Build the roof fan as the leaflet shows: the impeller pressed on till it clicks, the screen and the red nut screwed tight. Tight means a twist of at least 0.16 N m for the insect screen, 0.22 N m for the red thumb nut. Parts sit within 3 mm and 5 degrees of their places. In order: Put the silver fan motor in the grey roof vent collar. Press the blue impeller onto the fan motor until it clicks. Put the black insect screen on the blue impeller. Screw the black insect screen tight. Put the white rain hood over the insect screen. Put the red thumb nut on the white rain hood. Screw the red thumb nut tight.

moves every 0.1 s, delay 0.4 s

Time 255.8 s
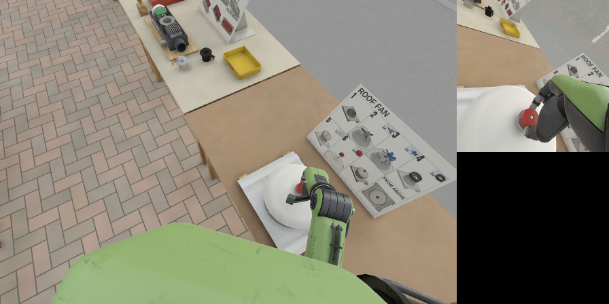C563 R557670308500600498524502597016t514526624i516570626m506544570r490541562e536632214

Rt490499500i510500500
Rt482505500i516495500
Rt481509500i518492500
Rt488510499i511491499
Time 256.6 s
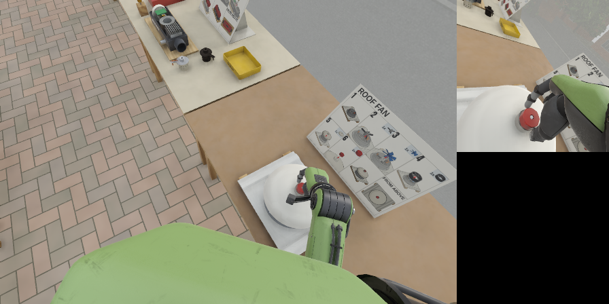C563 R557670308500600498525502597015t497527625i533569626m506544570r490541562e536632214

Rt511506500
Rt513506499i493492497
Rt514507498i492492496
Rt515508497i491492496
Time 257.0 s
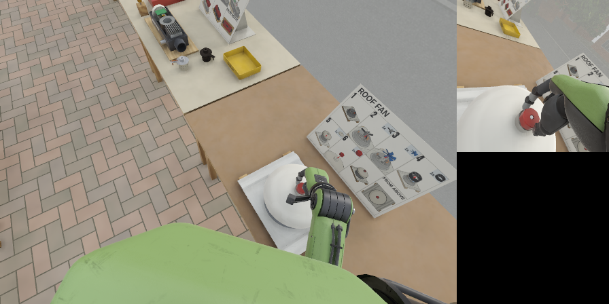C563 R557670308500600498525502597004t498534624i532563626m506544570r490541562e536632214

Rt515509497i490491496
Rt515510497i491490497
Rt515511497i493489497
hold
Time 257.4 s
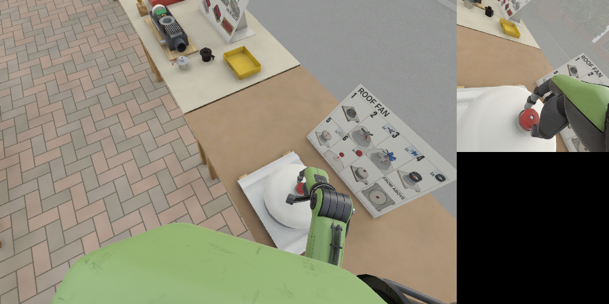C563 R556670309500600498524502597010t502530624i528566626m506544570r490541562e536632214

Rt511509498i498491498
Rt510501500i497499500
Rt510495500i497505500
Ri497505500
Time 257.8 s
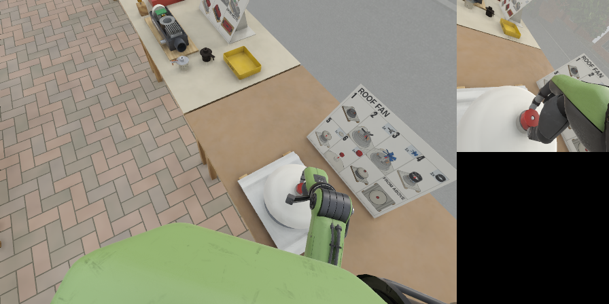C563 R556670309500600498524502597015t507526623i517569625m506544570r490541562e535632214

Rt502497500i499503500
Ri500501500
Rt498499501i501501500
Rt500501500i499500500
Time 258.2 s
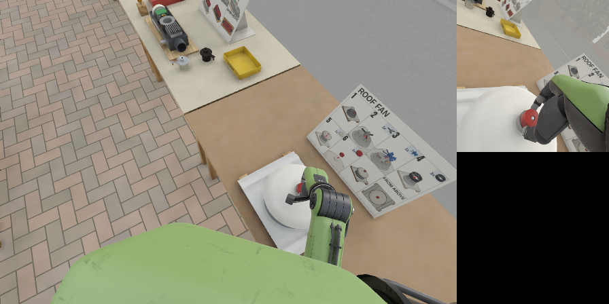C563 R556670309500600498524502597021t517523624i514573626m506544570r490541562e536632214

Rt499499500i500499500m500500502r500500501
Rt499499500m500500504r500499504
Ri501499500m500499503
Rt499493501i501505500m500500502
R500499500500498499500t500489500i501510499
R500498500500497498500i500509500
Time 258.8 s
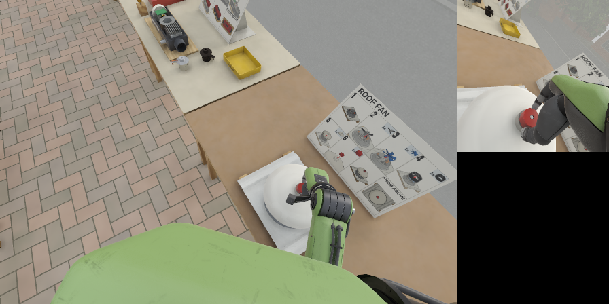C563 R557670308500600498525502597023t516521624i514574626m506544572r490541563e536632214

R499497500500497498500
R499497501500497498500i500502500
R500496501500497498500
R500496501499497498500
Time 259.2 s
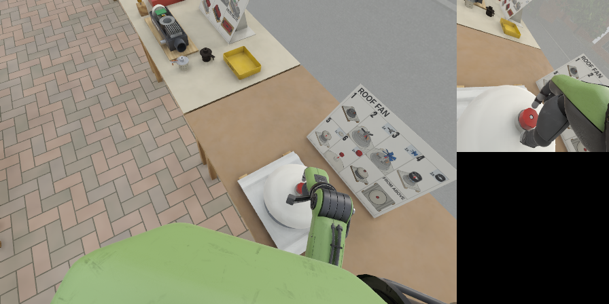C563 R557670308502600498522502597036t515511624i515582625m506543574r490540566e536632214

R499496501499497498500
R499497501500497498500
R499498501500497498500
R499499500
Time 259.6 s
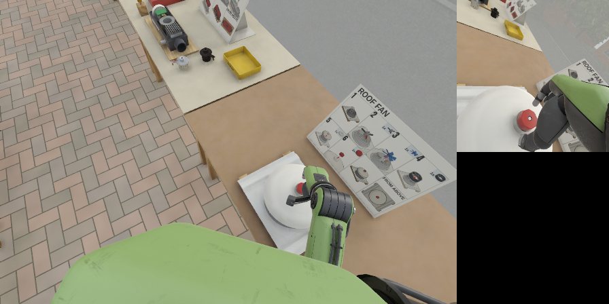C563 R557668309505600497518502598039t515509624i515584625m506543574r490540566e536632214

R500499500500499499500
hold
R500500500
hold
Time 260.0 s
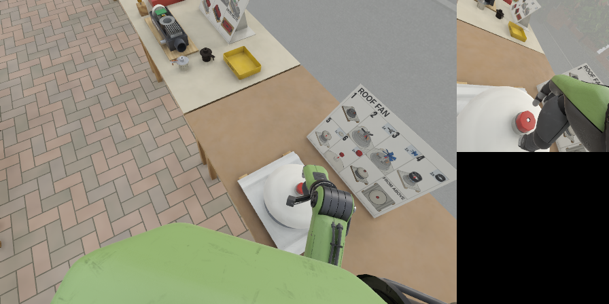C563 R557667309507600497514502599040t515509624i515584625m506543574r490540566e535632215

hold
Rt500496501i501505501m499500508
Rt500489501i504513501m498509529
Rt500483500i505515500m499537547
Rt500483498i506513499m500560541
Ri505509498m502546522
Rm502527503
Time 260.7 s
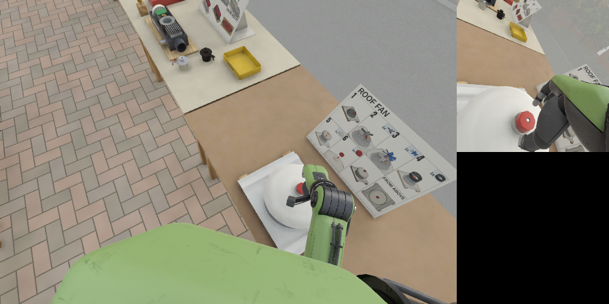C563 R557667309508600498514501599043t515507625i516588626m506543579r490540566e535632215

Rm501512499
hold
Rm500504500
Rm500501500
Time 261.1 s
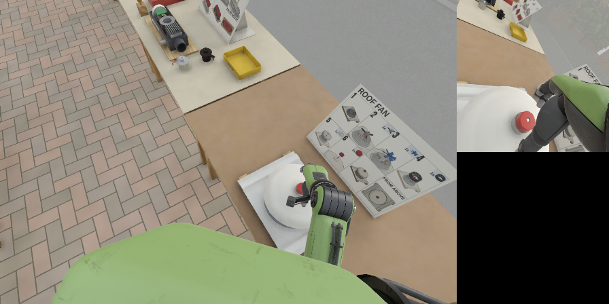C563 R557667309508600497514501599096t515489623i523604625m506597626r490540566e535632215

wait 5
Rt500508501i500493501m500496500
R500501500t500516501i500485501m500488500
R500502500t500515501i500486501m500488500
R500503500t500512500i500489500m500488500
R500503500t500513500i500489500m500488500
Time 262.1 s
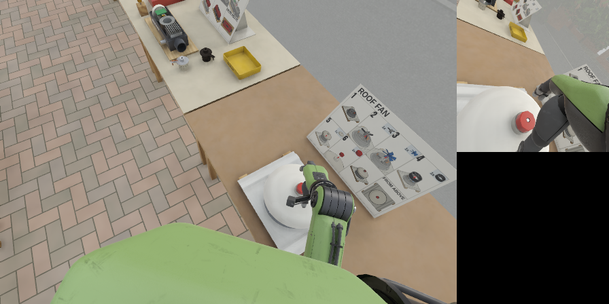C563 R557667309508600498514501599096t515490623i523604625m506606625r490540566e535632215

R500503500499500500500t500507500i500490500m500488500
R500503500t500507500i500496500m500489500
R500503500i500497500m500495500
R500503500t500502500m500500499
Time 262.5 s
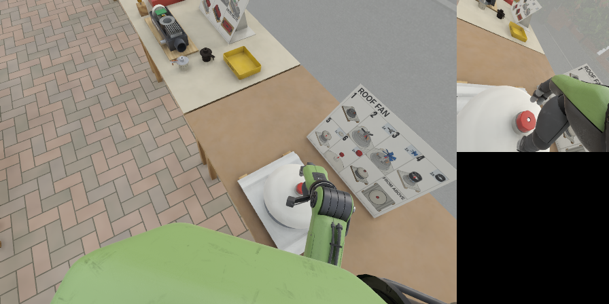C563 R557668309508600498514501599065t515508624i523586626m506590625r490540566e535632215

R500502500t500506500i500495500m500499500r500500499
R500502500t500501500i500499500r500500501
Rt500505500i500497500m500495500r500500499
Rt500497500i500501500m500499500r500500501
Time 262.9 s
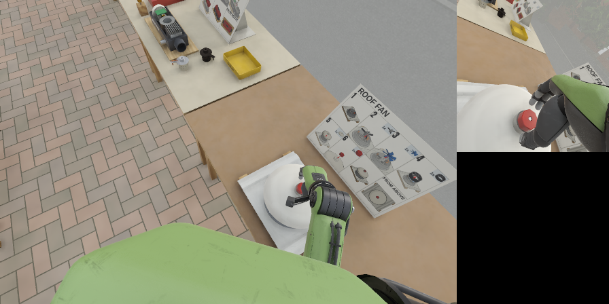C563 R557670309508600497514502599051t515514624i523580626m506581625r490540566e535632215

hold
hold
R499501500t500503500i500498500m500499500
Rt500508499i500496499m500497499r500500498
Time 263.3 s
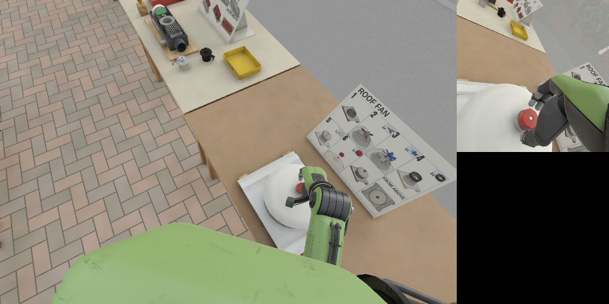C563 R557670309508600497514502599045t515517624i523577626m506578625r490540565e535632215

R499501499t500502500i500499500m500499500r500500499
R499501499t500505500i500497500m500497500
Rt500499501i500500501m500499501r500500501
Rt500503500i500498500m500499500
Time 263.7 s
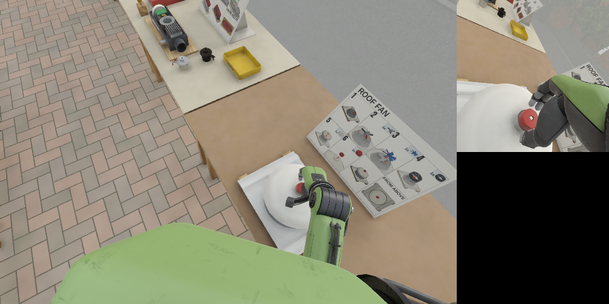C563 R557671309508600497514502599044t515518624i523577625m506578625r490540566e535632215

Rt500498500i501500500
hold
Rt500504500i500495500m500496500
Ri500494500
Ri500494500m500496501
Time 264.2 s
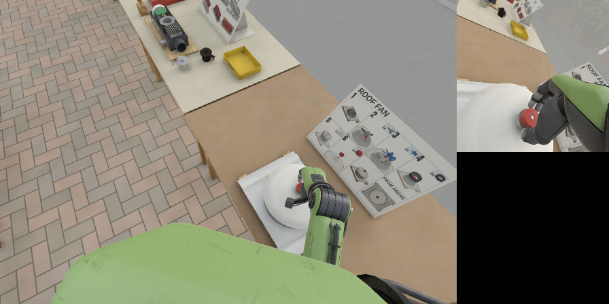C563 R556671309508600497514502599041t515519624i524575626m506576625r490540566e535632214

Rt500504500i500494500m500496500
Rt500499500i500499500m500495500
Rm500495500
Rt500502499i499497499m500499500
Rt500510498i499493498m500497498r500500499
Rt501516497i499490498m500494498r500500497
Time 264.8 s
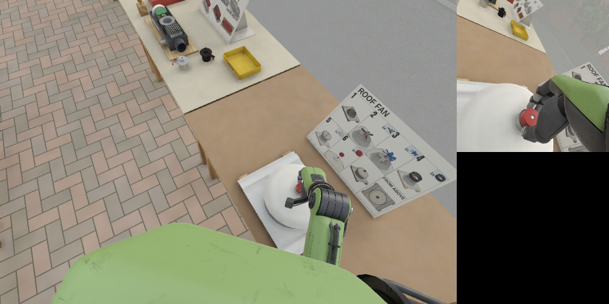C563 R556671309508600497514502599031t515522625i524569626m506569626r490540566e535632214

Rm500493498
Rr500500497
Rt500515496r500500497
Ri498490497m499493497
Rr500500497
Rt500516496r500501497
Rt501517495
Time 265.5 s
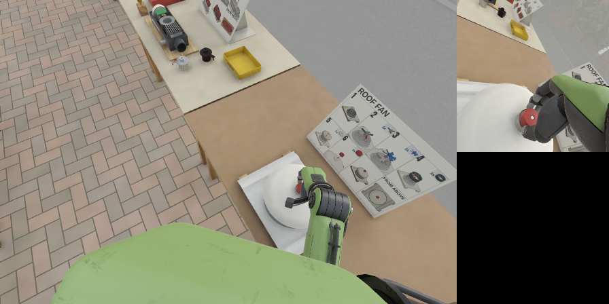C563 R557671309508600497514502599028t516525624i524568626m507568625r490540562e535632214

Rt501519495i499489497m500492497r500501497
Ri499488497r500501498
R500500500500501501500t501519495m500491497
R500500500500502501500r500501499
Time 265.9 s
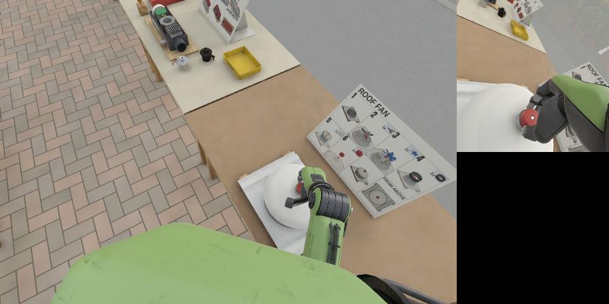C563 R557671309508600497514502599028t515525624i524567625m506568625r490541558e535632214

R500500500500502502500
R500500500500502502500
R500500500501503502500
hold
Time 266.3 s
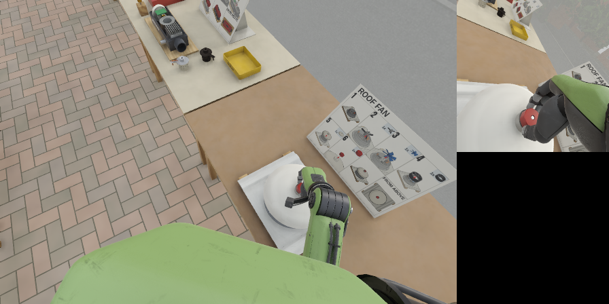C563 R556671309507600497515502599027t515525624i524567626m506568625r490542556e535632214

R500499499500502502500
R500500499500503502500
R500500500500503502500
hold
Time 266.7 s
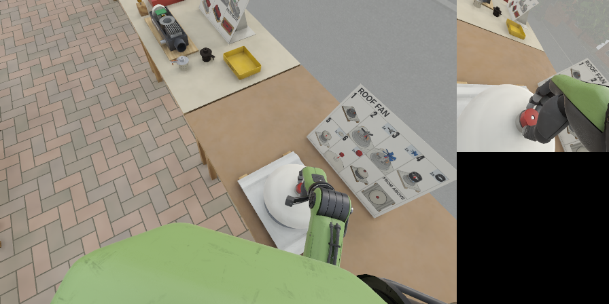C563 R556671309504600497519502598027t514525624i524567626m506568625r490543556e535632214

R500500500500501501500
Rt504520495
hold
hold
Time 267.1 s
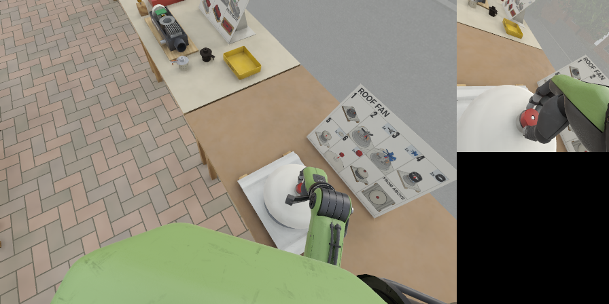C563 R556671309501600497522503598027t514525624i524567626m506568625r490543556e535632214

R500500500501501501500
R501500500501502501500
R501500500500503502500t505520494i498489497
hold
R500500500500502501500
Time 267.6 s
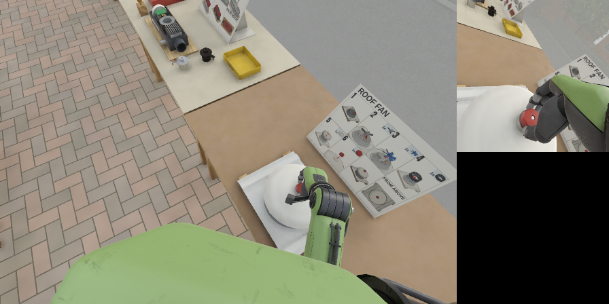C563 R556671309501600497523503597027t514525624i524566626m506568625r490543556e535632214

hold
hold
R500500499501501500500t507520494m500492497
R500500499501502501500
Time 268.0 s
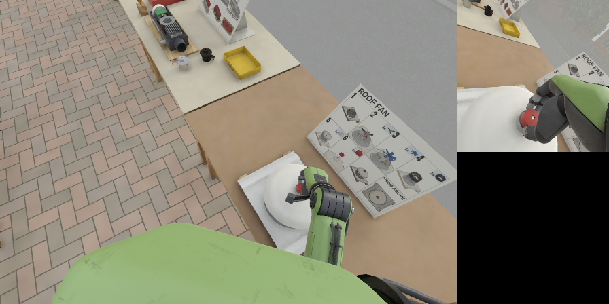C563 R556671309499600498526503597027t513525624i524566626m506568625r490543556e536632214

R501500499500503502500
R500500500500503502500
hold
hold
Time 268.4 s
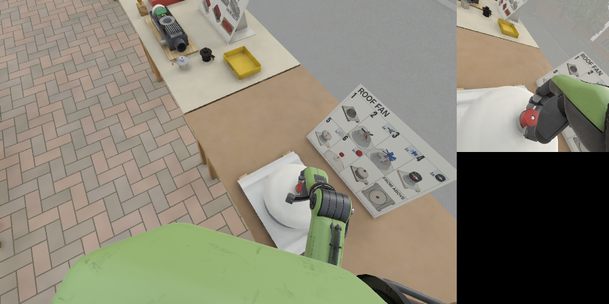C563 R556671309498600499527502596027t513526624i524566626m506569625r490543556e536632214

R500499499500502501500t509520495m499491498
hold
R501500499501503501500
R501500499501503502500
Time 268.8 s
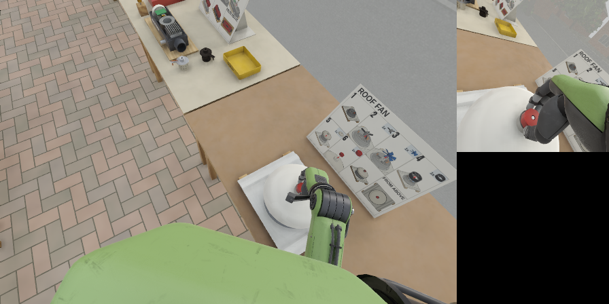C563 R556671309496600499529502596027t513526624i524566626m507569625r490543556e536632214

hold
hold
R500500500500502501500t509519494i497488496m500490497
hold
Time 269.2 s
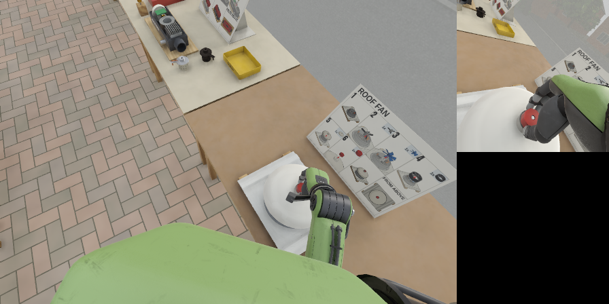C563 R556671309494600500532502595027t513526624i525567626m506569625r490543556e536632213

R501500499501503501500
R501500499501503502500
hold
hold
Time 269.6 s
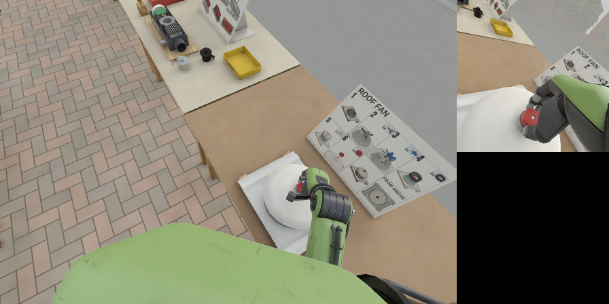C563 R556671309493600500534502594027t514526624i524566626m506569625r490543556e536632213

R500499499500502501500t510520494
R500499498500503502500
R500500498501503502500
R500500498501503501500
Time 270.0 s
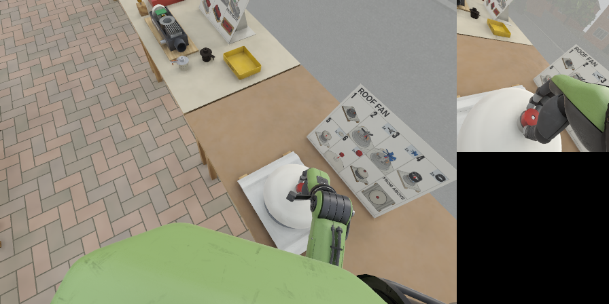C563 R556671309492600501536502593027t514526624i524566626m506569625r490543556e536632213

R500500498500502501500
hold
hold
R501500498500502501500
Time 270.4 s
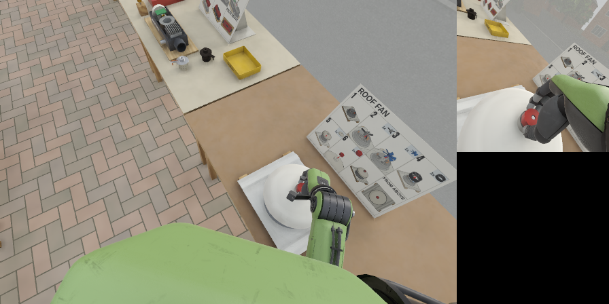C563 R556671308490599502539502592027t514526624i524567626m506570625r490543556e536632212

R501500499501503501500
R501500499501503502500
R501500499500503502500
Rt510519495
hold
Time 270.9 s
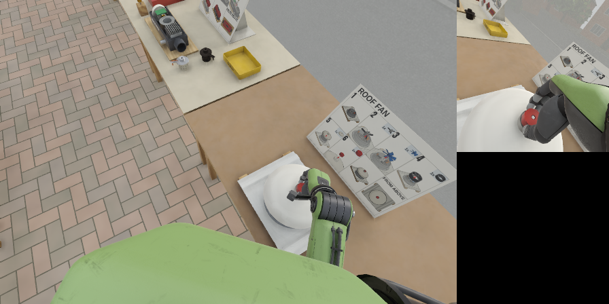C563 R556671308489599503540502592027t514526624i524567626m506570625r490543556e536632212

hold
R501500499501502501500
R501500499501503501500
R501500498501503502500
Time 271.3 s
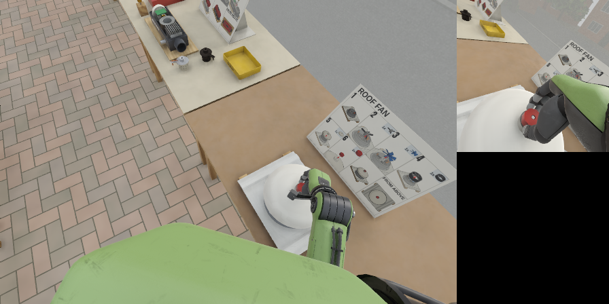C563 R556671309488599503542502591027t515526624i524566626m506570625r490543556e537632212

R501500498500503502500
hold
hold
hold
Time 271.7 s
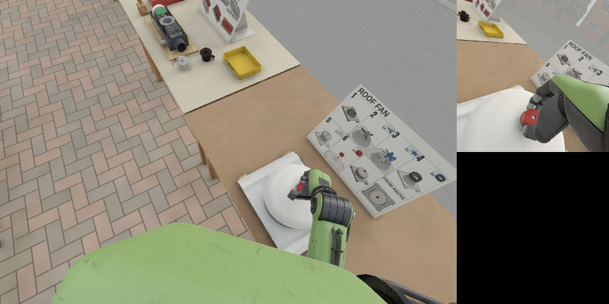C563 R556671309486599505544502590027t515526624i524567626m506570625r490543556e537632211

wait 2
Rt506510498i499494499m500494499
Rt500501500i500500501m500499500
Rt500499500i500502500m500501500
R501501499t500497500i500502500m500503500
Rt500496500i499503499m500503500
Rt500492500i499508499m500507500r500499502
Rt501490500i499513499m500509500r500499505
Ri500510499m500505499r500499506
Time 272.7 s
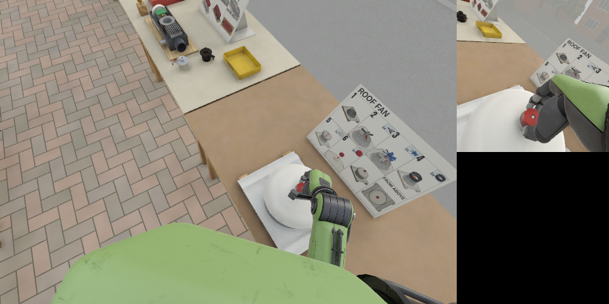C563 R556671308486599505545502589031t514525624i525569626m506572626r490543556e537632211

Ri500504500r500499506
Rr500499505
Rr500499504
Ri500499500
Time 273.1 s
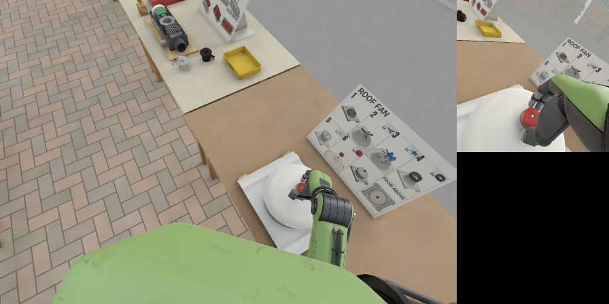C563 R557671308485599505545502589051t515515624i524581625m506581626r490542560e537632211

hold
hold
R500495500500499499500t500491500i500508500m500509500
R500491500500498498500t500483500i500517500m500517500
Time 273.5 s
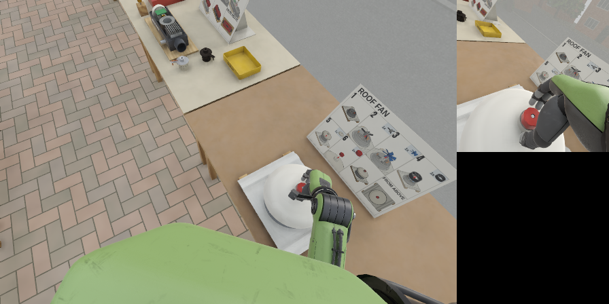C563 R557671308485599505545502589052t515513624i524581625m506580625r490540566e537632211

R500488500499497498500t500478499i500522499m500524500
R500486499499497498500t500482498i500517499m500518500
R501483500499497498500
R501482500499497498500
R503480500499498498500
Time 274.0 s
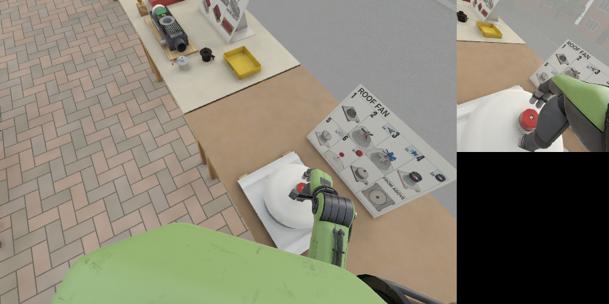C563 R557669308487599504544502590075t515502625i524593626m506592625r490540566e537632212

R504479499499499498500
R505479499499499498500
R506479499499499498500
R506480499499500498500
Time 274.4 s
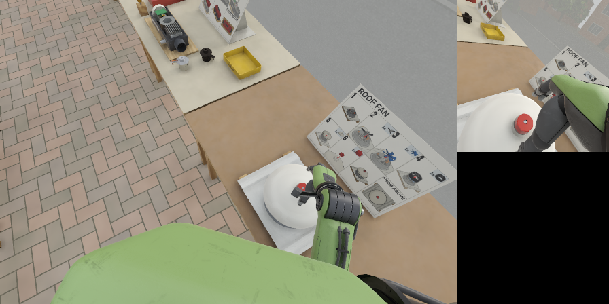C563 R557661308490599502540502592096t515488623i524605624m506606625r490540566e539632214

R506480498499500498500
R506481498498500498500
R506482498498500498500
R506484499499500498500
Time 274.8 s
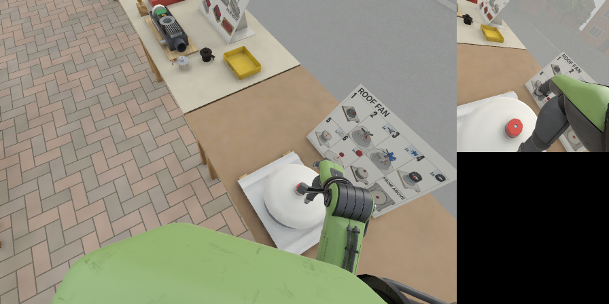C563 R560652308493600501539501592096t515488623i524605624m506606625r490540566e542633217

R506485499499500498500
R505488499499499498500
R503492499499499498500
R502496499
